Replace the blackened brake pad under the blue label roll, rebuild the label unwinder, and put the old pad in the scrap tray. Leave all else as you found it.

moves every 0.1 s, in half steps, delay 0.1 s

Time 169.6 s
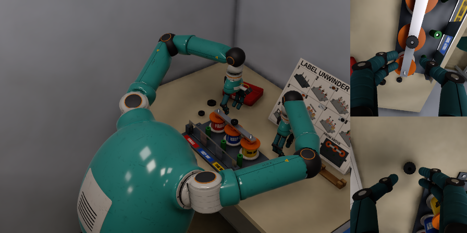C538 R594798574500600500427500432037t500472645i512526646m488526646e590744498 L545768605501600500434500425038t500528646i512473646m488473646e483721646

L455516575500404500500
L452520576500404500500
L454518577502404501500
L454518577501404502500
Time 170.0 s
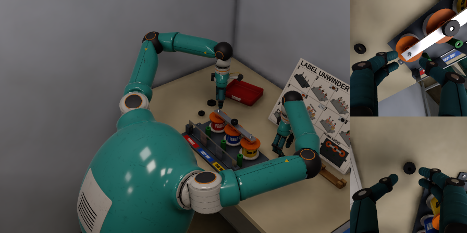C538 R594798574500600500427500432037t500472645i512526646m488526646e590745498 L535772621501600500500500400037t500528645i512473646m488474646e467722651

L455520575499404502500e432502506
L455522573500404500500
L459528565502404501500
L466540555502404501500
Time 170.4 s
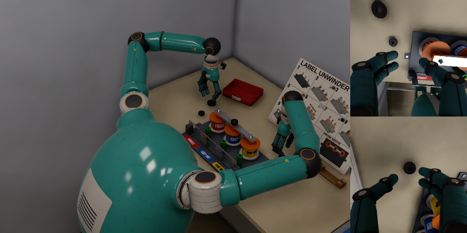C538 R594798574500600500427500432037t500472645i512526646m488526646e590744498 L525776637500600499566499425037t500528645i512473646m488474646e452723653

L477552539502404501500
L485566523500404500500
L493568511500414500500
L497560503502430501500
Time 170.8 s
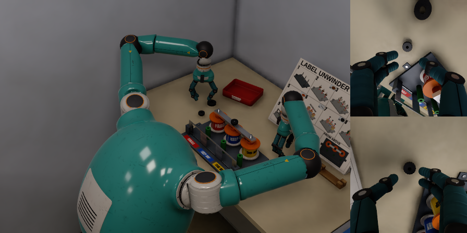C538 R594798574500600500427500432037t500472645i512526646m488526646e590744498 L519787646500600499599500488037t500528645i512473646m488474646e445727654

L500540500502454499500
L500518500501480498500
hold
L500500500
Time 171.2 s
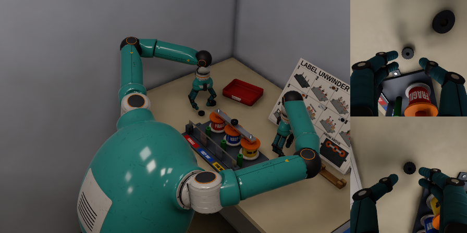C538 R594798574500600500427500432037t500472645i512526646m488526646e590744498 L519797647500600500597500524037t500528645i512473646m488474646e445729654

hold
R500510500 L501508498e502494499
R499526498 L499524498
R497536495 L499532498501500502500
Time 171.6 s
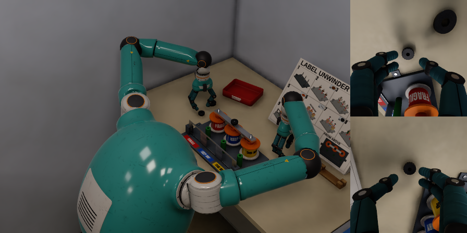C538 R594800574500600500427500432037t500472645i512526646m488526646e590745498 L519798647500600500597500524037t500528645i512473646m488474646e445729654

R499534496 L498534499
R501530496498500499500t500505500i500496500m500496500 L500528500500500500500t500492500i500508500m500505500
R501526498 L498526499t500490500i500510500
R498520499t500505500i500496500 L498518499t500495500i500504500m500505500
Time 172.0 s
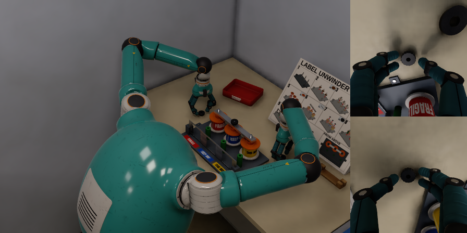C538 R594807573500600499427500432033t500474645i512524646m488525646e591749497 L519805646499600500597501524031t500524645i512477646m488476646e447730655

Rt500505500i500496500m500496500 L500508500t500496500i500504500m500505500
Rt500505500i500496500m500496500 Lt500501500i500499500m500505500
Ri500496500 Lt500486495i500511497m500510497
Rt500501500i500499500m500501500 Lt500473487i500521492m500519492
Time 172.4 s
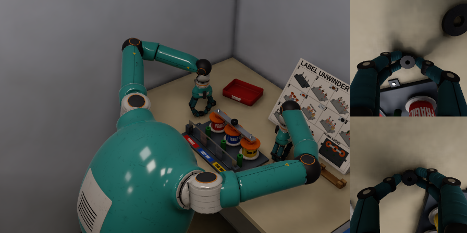C538 R593809572500600499427500432024t500479646i512520646m488521646e591750497 L519806646500600500597500524024t500521645i512480646m488480647e447731655

Rt500516493i500489496m500489496 Lt500469484i500523490m500522490
Rt500528485i500479491m500479491 Lt500474487i500520492m500520492
Rt500525488i500481492m500481493 Lt500476488m500519492
Rt500518492i500484494m500484495 Lt500477490i500519493m500518493
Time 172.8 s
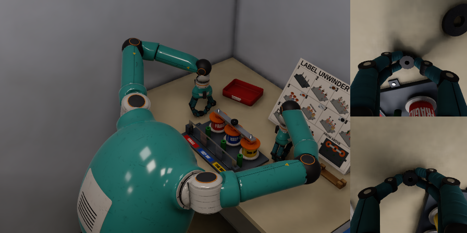C538 R593809573500600499427500432020t500483644i512519646m488520646e591750497 L519807647500600500597500524019t500518644i512482646m488481646e447731655

Rt500518492m500483494 Lt500478490i500518493
R500492500500496500500t500519492i500483494 L501494498500494500500t500479491m500517494
R500474500500492500500 L501478498500482500500i500517494m500516494
R496448501500482500500 L503458497500462500500t500480491
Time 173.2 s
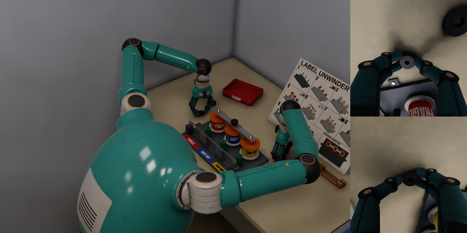C538 R593807573500600499428500430020t500483644i512519646m488520646e591750497 L519806646499600500596501527019t500518645i512482646m488481646e447731655

R485424502500466500500t500520491 L507438491500436500500i500516494
R470408504500456500500 L511430484502418501500
R455408506500454500500e492450512 L517428478502412501500t500481492m500515494
R440416508500454500500t500521490i500482493m500482493e490452514 L521432468500412500500e522474494
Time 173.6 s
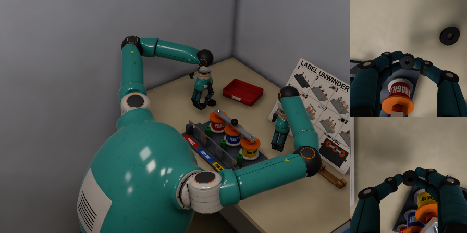C538 R589790573500600500448500414020t500482644i512519646m488520646e590743498 L520792644499600500572500570019t500518645i512482646m488481646e447728654

R429424509500454500500e487456517 L524434459500410500500i500515494
R420430511500456500500 L528438450502410501500
R414442511499460502500t500522490i500481493m500481493 L534444443502410501500
R421452509499466502500 L538446438502410501500
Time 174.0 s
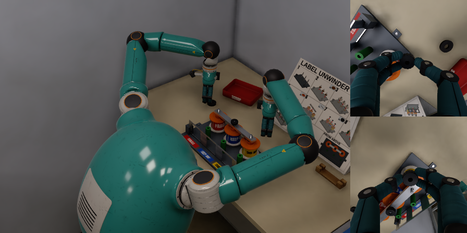C538 R573775575501600500480500402020t500482644i512519646m488519646e587733502 L526778634499600500513500599019t500518645i512482646m488481646e453722653

R440462508500474500500t500523489i500481492 L539446434500412500500
R461476506500482500500m500480492 L535454439501420498500
R483490502i500480492 L527464454501440498500
Rt500524488 L518478472500462500500e523478486
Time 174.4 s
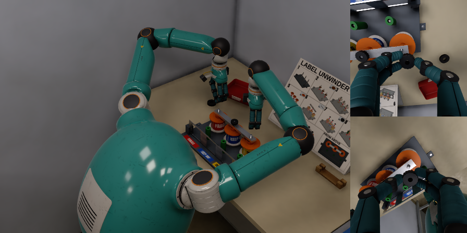C538 R561768577501600500497500400020t500482644i512519646m488519646e584729507 L534768621500600501454499589019t500518645i512482646m488481646e464717650

R500500500 L508490488500482500500
R500500500 L501498496
hold
hold
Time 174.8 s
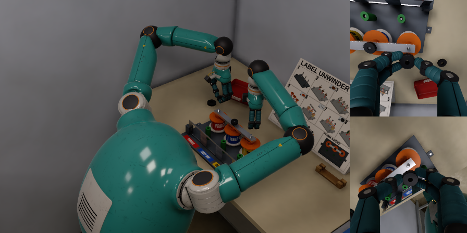C538 R561767576500600500497500400019t500483644i512519646m488519646e584729508 L535765618500600500444499583019t500518645i512482646m488481646e468714648

hold
R503526505500486500500 L498524501498484499500
R502550507500476500500 L495548503498472499500
R500558506499482502500e507526498 L495556505500478500500
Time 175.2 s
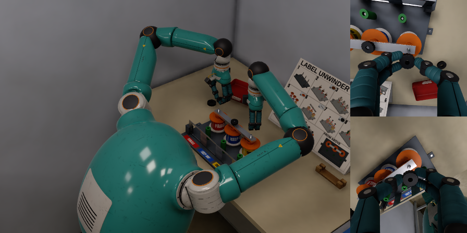C538 R561771577500600500503500400019t500483644i512519646m488519646e585730508 L535769618500600500438500578019t500518645i512482646m488481646e467714648

R501548502500492500500e505518495 L498548501
R500538500 L498536499
R500526500 L501524498
R500512500 L500512500
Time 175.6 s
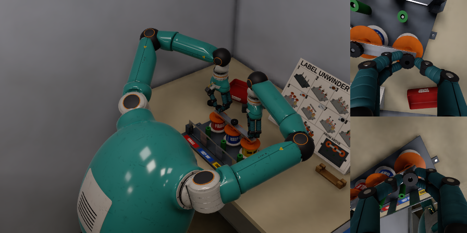C538 R561781578500600500509500400019t500483644i512519646m488519646e586735508 L534778619500600500433500574019t500518645i512482646m488481646e467717650

hold
Lt500479491i500516494
hold
R502502501502508501500i500479491m500479491 L500502500500508500500
R502502501502548501500 L501502502500550500500
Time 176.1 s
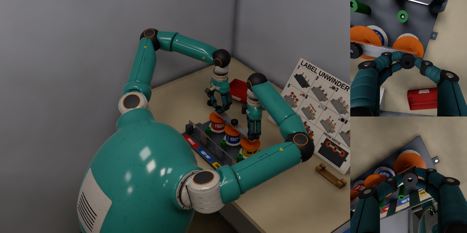C538 R561781578500600499509499400019t500482644i512519646m488519646e586736508 L534779618500600500433500574019t500518645i512482646m488481646e467718650

R504502499502592501500 L501502502500594500500
R504502499499614502500t500525487e500486494 L503504503499614502500
R505502497499618502500t500526487i500479491m500478491 L503504503499618502500
R503502497500618500500 L504502501500618500500
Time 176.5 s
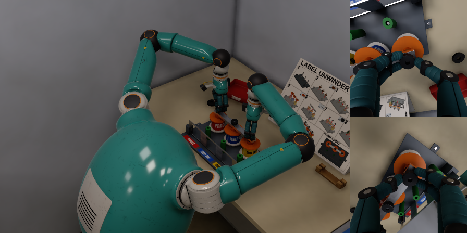C538 R562781577500600500454500411019t500482644i512518645m488519645e586735507 L535779619500600500483500599019t500518645i512482646m488481646e467720650

R503502497500616500500 L504502501498618499500
R501502496500616500500e500486492 L504504501500620500500e502506501
R502502494500618500500 L504504499500620500500
R500500494499618502500 L504502499500618500500
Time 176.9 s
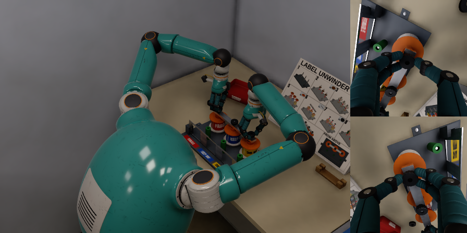C538 R562782577500600500402500478019t500482644i512518645m488519645e586732505 L535779619500600499565500576019t500518645i512482646m488481646e468722651

R499500496499618502500e497480495 L504502499500618500500
R497502495499616502500 L503502497500620500500
R497502495500616500500 L503502497500620500500m500517494
R497500497499618502500e497482497 L501504496500620500500e504506501
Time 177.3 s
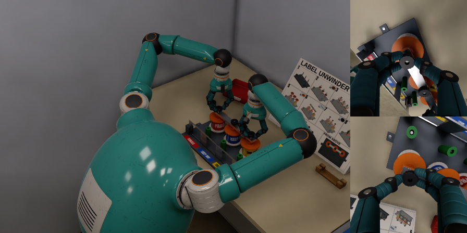C538 R562782576500600500420499560019t500482644i512518645m488519645e586729504 L536779619500600500600500499019t500518645i512482646m488480646e469724652

R495500496498618501500 L501502496498618499500
R495502496499618502500 L501502498498618499500
R494502498499616502500e496482501 L501504498500618500500
R494500500499616502500 L499502498500620500500
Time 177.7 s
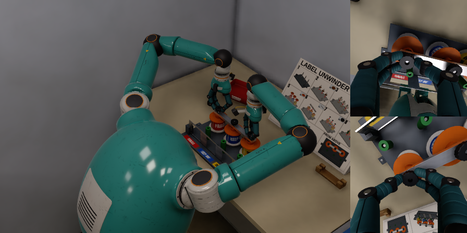C538 R561782576500600501496499600019t500483644i512518645m488519645e585726504 L536779618500600499563499422019t500518645i512482646m488480646e469726652

R494502500498618501500e491478504 L499502498498620499500
R494502500499616502500 L499504498498618499500e499508502
R493500502499616502500 L498502499500618500500
R495500503499616502500e491480502 L498502499500620500500
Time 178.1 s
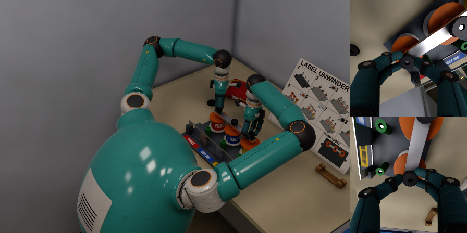C538 R561782576500600500574499567019t500483644i512518645m488519645e583721504 L535779618500600500480500402019t500518645i512482646m488480646e470728653

R495502503499616502500 L498502499498620499500
R496502505499616502500e488478505 L499502502498618499500
R496500505499616502500t500519492i500483494m500483494 L499504502500618500500t500484494i500512496m500513496
R497500503501616502500t500507497i500494498m500494498e487476501 L499504502500618500500t500494498i500504499m500504499e503506503
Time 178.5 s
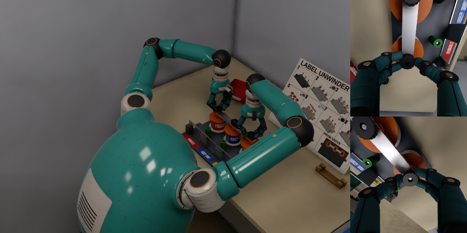C538 R561782577501600500599499486019t500483644i512518645m488519645e581717505 L534779618500600500412500453019t500518645i512482646m488481646e469730653

R497502503501608502500t500499500i500501500m500501500 L499502502499610502500t500501500i500499500m500499500
R497502503499568502500t500498500i500502500m500502500 L500502500499572502500t500502500i500498500m500497500
R497502503499526502500t500497500i500502500m500502500 Lt500502500i500497500m500496500
Rt500496500i500502500m500502500 Lt500503500i500496500m500496500
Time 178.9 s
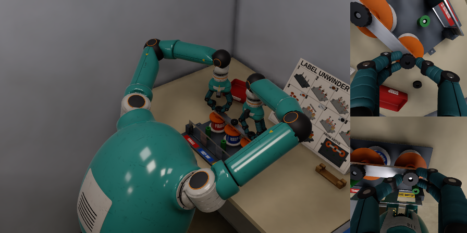C538 R561782577500600500565500424024t500481644i512521646m488522646e579713505 L534779618500600500403500524024t500520645i512480646m488479646e470732654

Rt500497500 Lt500505499i500495500m500495500
Rm500501500 Lt500505500m500498501
R500500500500498500500
R501498498500464500500i500500499 L502500501500466500500i500499501
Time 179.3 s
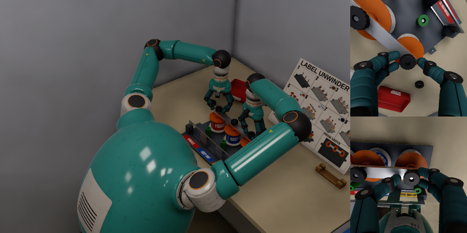C538 R561782578500600500563500423029t500478644i512524646m488524646e579713505 L534779618500600500403500525033t500525645i512476646m488474646e470732654

R501498496500418500500e508510494 L502500501500418500500
R503498497501392498500 L502498501500390500500
R503498497501384498500t500499500m500499500 L501498502501384498500e497488497
R503500497500384500500t500497501i500501501m500500501 L501500502502384501500
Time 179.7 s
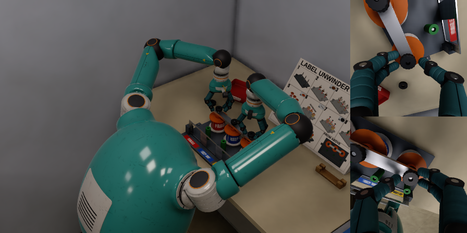C538 R561781577500600500593500463030t500478644i512524645m488525646e581715505 L535779618500600500403500476035t500527645i512475647m488475647e470731653

R503498497500384500500t500497501e510518494 L502498501500382500500
R503498497501382498500t500497501i500501501m500501500 L502498501500382500500
R501500498501382498500 L500500500502382501500e497484497
R500502500500384500500 L500500500502384501500
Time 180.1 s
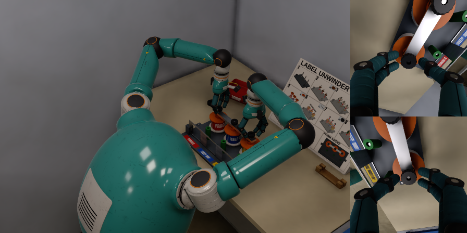C538 R562781577500600500588500548033t500475645i512525646m488525647e583720504 L535779618500600499457499410035t500527645i512475647m488475647e469729653

R500500500500384500500 L500498500501384498500
R501500498500384500500e508520502 L500502500500382500500
R500500500501384498500 L500500500500382500500
R500500500501384498500e503514503 L500500500502384501500e499486496
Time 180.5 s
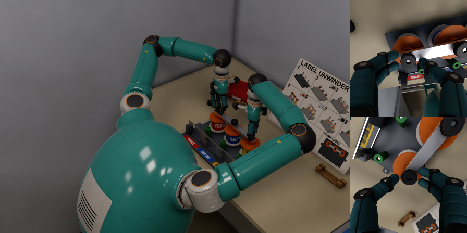C538 R561781576499600500520500598034t500474645i512525646m488525646e585725504 L535779618500600499542500409035t500527645i512475647m488475647e469727652

R500502500500382500500 L500500500502382501500
R500500500501382498500 L500498500500382500500
R500500500501384498500e501510504 L500500500500382500500
R500500500501384498500 L500500500502384501500
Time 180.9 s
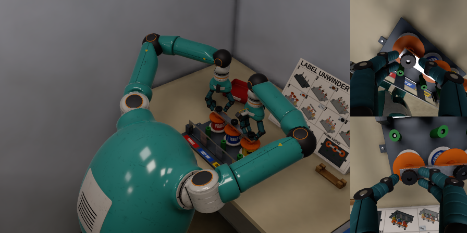C538 R562781576500600500437499578034t500474645i512525646m488525646e586729505 L535779618500600499597500474035t500527645i512475647m488475647e469724652

R500500500500384500500 L500500500502384501500
R500504500498384499500 L500502500500382500500
R502500501501382498500e501510502 L499500502500382500500e497488495
R500500500501382498500 L499500502502384501500
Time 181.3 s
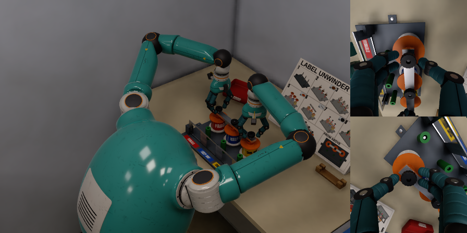C538 R561781576499600500400499502034t500474645i512525646m488525646e586732506 L535779618500600500582500558035t500527645i512475647m488475647e468723651

R501498498501384498500t500502500i500499500m500499500 L500500500502384501500t500499500i500502500m500502500
R500500500500384500500t500505500i500496500m500496500 L501500498500382500500t500495500i500506500m500506500
R500502500500382500500e501510502 L500500500500382500500e497486495
R500500500501382498500t500505500i500496500m500496500 L500500500502382501500t500495500i500506500m500506500
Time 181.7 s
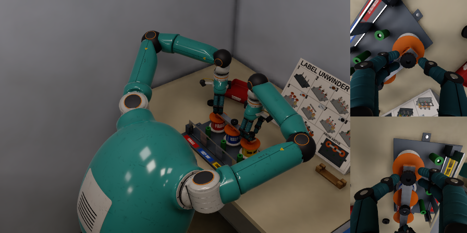C538 R561781576500600500434500425031t500476645i512524646m488524646e586735506 L535779618500600500508500600031t500525645i512477647m488477647e468721651

R498498499501386498500t500500499i500496500m500496500 L500498500502386501500t500495500
R498500499500454500500t500499499i500496500m500496500 L500500500500452500500t500492497i500507497m500507497
R498502499499546502500t500508498i500497499m500497499e498490499 L500500500498546499500t500480491i500515493m500515493
R500500500500602500500t500521493i500488496m500488496 L500500500498604499500t500474487i500521491m500520491
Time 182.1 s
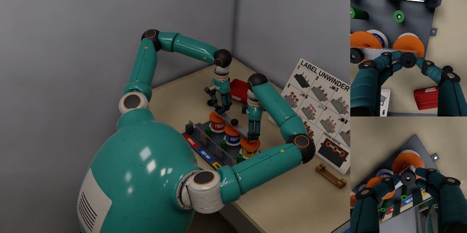C538 R561781577500600500496500400026t500476645i512519646m488519646e587737507 L535779619500600500444500583023t500521646i512481647m488482647e468719650

R501500498500618500500t500534483i500478490m500478490 L501500498500618500500t500477489i500518493m500517493
R501500498499620502500t500538477i500473487m500473487 L499498498500620500500t500476489i500520492m500518493e499506502
R499500496499620502500t500534481i500477489m500476489e499484496 L499498498498620499500t500476489m500519493
R499500498500620500500t500531483i500477490m500477490 L498498499498618499500
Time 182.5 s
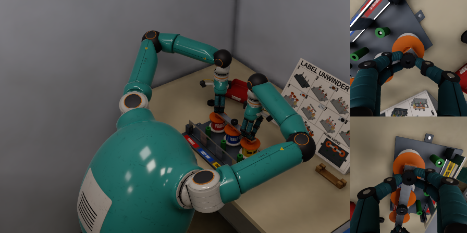C538 R562781577500600500424500435019t500481644i512517645m488517645e586735506 L535779619500600500522500597019t500519644i512482646m488483646e468721651

R499498498500620500500t500530485i500479491m500478491 L498498499500620500500
R499498498499620502500t500529485m500479491e496482499 L498498499500620500500
R499500498499618502500t500528486i500480491 L500498500500618500500
R498500499500620500500i500480492m500480492 L500498500500618500500t500477490i500519493m500518493
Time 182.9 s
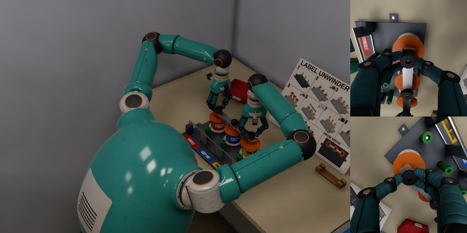C538 R562781577500600500402500518019t500481644i512517645m488517645e586731505 L535779618499600499590501544019t500519644i512483646m488483646e468723651

R498498499499620502500t500527487e497480495 L499498502498620499500t500478490
R498498499499618502500i500481492 L499498502498620499500i500518493m500517493e495506503
R498498499500618500500 L499498502499618498500t500479491
R500500500500618500500t500526488m500480492 L499498502501618498500
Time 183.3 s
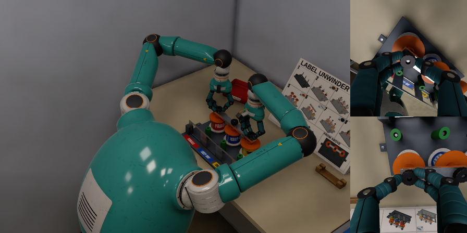C538 R562781576499600500452500588019t500481644i512517645m488518646e585727505 L535779618499600499591500458019t500519644i512483646m488483646e469725652

R500500500499620502500 L501498502500620500500
R500500500499620502500t500525488m500481492e494480498 L501498502500620500500e501508502
R500500500499620502500 L501500502498618499500t500479491i500517494m500515494
R500500500500618500500 L502498501498618499500i500516494
